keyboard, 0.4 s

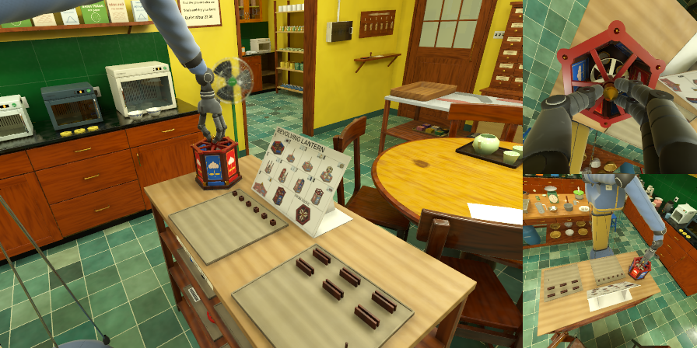R -238 464 1295, 1 100 -1, 89 -2 -46, 17, tips 0 -23 177, 15 17 178, -15 18 179. Base. Camera 679, -2 45 89, 100 5 0

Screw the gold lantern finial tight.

> d2 i1 e38 x17 thumb 0 21 -8 index 0 -11 -6 middle 0 -13 -7
